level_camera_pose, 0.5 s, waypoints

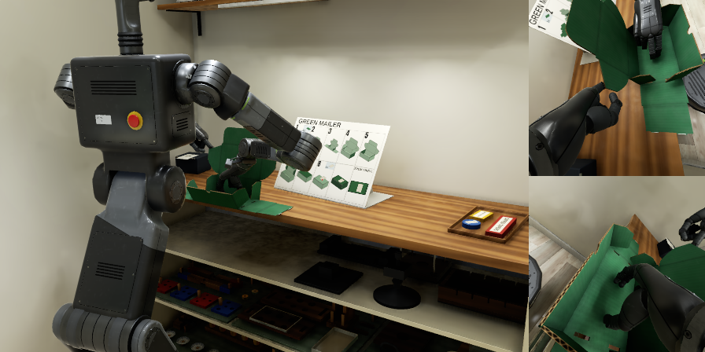R -134 530 1759, 5 99 9, -79 -2 62, 64, tips 14 7 124, 23 86 125, 7 85 126, -10 41 65, -22 39 58. L -290 415 1976, -23 97 3, -97 -24 11, 0, tips 37 -83 87, 25 -139 102, 5 -40 64, -9 -38 59, -21 -38 55. Base. Camera 1367, -1 25 97, 100 3 0
R466632690505599509421498562064t500500500i500500500m500500500r500500500l500500500 L427604744477597503403476511000t500500500i500500500m500500500r500500500l500500500 B500500500

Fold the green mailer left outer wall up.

R467636689506599508421500562060t501502500i500499500m500499500 L420602735485599504404484523000i501500501
